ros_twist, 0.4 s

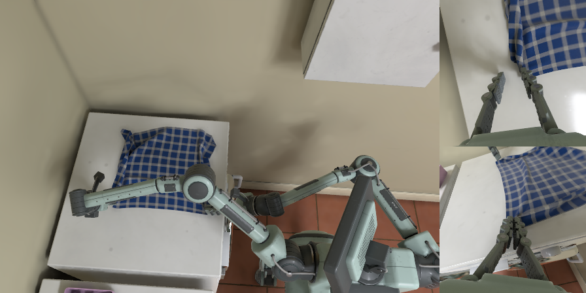R 257 446 877, 6 81 -59, 89 -32 -34, 2. L 257 810 888, 34 1 -94, 3 -100 0, 38. Camera -124 434 2070, 47 0 -88, 6 -100 3

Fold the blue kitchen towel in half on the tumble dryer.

right_twist: {linear: {x: 0.000, y: 0.000, z: 0.000}, angular: {x: 0.00, y: 0.00, z: 0.00}}
right_gripper: {position: 0.001}
left_twist: {linear: {x: 0.049, y: 0.014, z: 0.059}, angular: {x: 0.00, y: 0.00, z: 0.29}}
left_gripper: {position: 0.030}
